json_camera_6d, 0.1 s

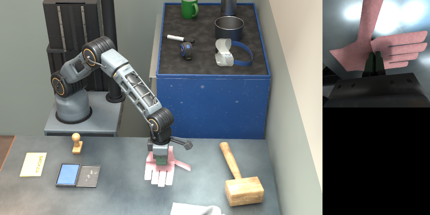R 1 196 1885, 2 80 59, -7 59 -80, 4. Camera 2098, -2 -80 -59
{"arm": {"position": [0.001, 0.196, 1.885], "rotation": [0.997, 0.023, -0.067, -0.067, 0.594, -0.802], "gripper": 0.004}}

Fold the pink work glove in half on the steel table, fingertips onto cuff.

{"arm": {"position": [0.006, 0.184, 1.865], "rotation": [0.998, 0.028, -0.063, -0.069, 0.532, -0.844], "gripper": 0.005}}
